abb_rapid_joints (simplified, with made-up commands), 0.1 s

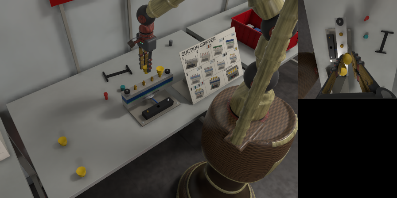R joints -19 2 32 97 0 48 117, 516 168 231, 2 0 -100, 99 -13 2, 28. Torso joints 284. Base. Camera -195 831 1018, 50 -48 -72, -70 -72 -1
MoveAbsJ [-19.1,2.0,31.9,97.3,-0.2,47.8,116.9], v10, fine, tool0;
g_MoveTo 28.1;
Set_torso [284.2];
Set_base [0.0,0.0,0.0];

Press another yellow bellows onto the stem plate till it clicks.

MoveAbsJ [-18.4,-0.3,32.8,100.3,0.1,47.1,115.9], v200, fine, tool0;
g_MoveTo 23.7;
Set_base [0.0,-0.2,0.0];
